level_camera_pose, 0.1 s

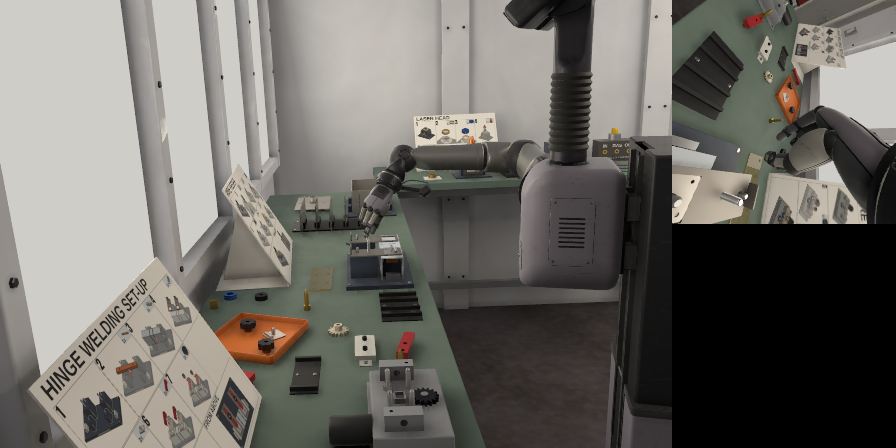R 63 404 1461, -33 93 14, -46 -3 -89, 11, tips 13 23 104, 13 56 106, 5 37 62, -8 34 55. Base. Camera 1403, -1 25 97, 100 5 0
R516601615467593514454497411011t500500500i500500500m500500500r500500500 B500500500

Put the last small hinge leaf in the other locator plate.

R510601609466593516438490422011i499500499
